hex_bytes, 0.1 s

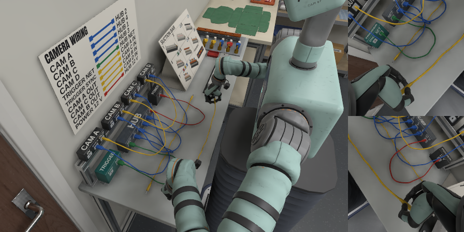R 203 778 843, 43 90 -10, -88 44 16, 0, tips 14 31 89, 16 47 91, 6 37 53. L 18 780 355, 40 90 -19, 82 -44 -36, 0, tips 15 -31 89, 16 -46 91, 5 -38 53. Base. Camera 829, 0 72 70, 100 0 0

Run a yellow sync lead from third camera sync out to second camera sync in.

8077B48088D980681EFFE8008008008008008008008008008128628047317ED827FEB800800800800800800800800800800800800
